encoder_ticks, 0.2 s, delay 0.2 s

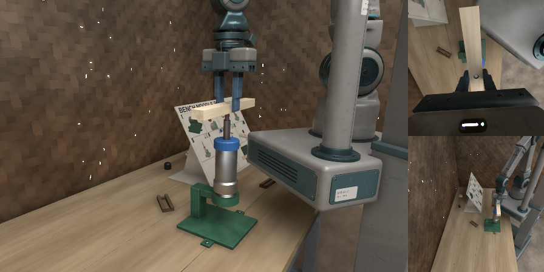R joints -76 2 11 135 -1 43 139, 80 317 310, 0 0 -100, -78 -62 0, 30. Torso joints 553. Base. Camera -492 561 390, 92 -30 -24, -31 -95 0
1187,2068,2174,3583,2039,2541,3628,30,553,0,0,2048

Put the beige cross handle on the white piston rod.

1187,2084,2176,3594,2034,2515,3633,20,553,0,0,2048
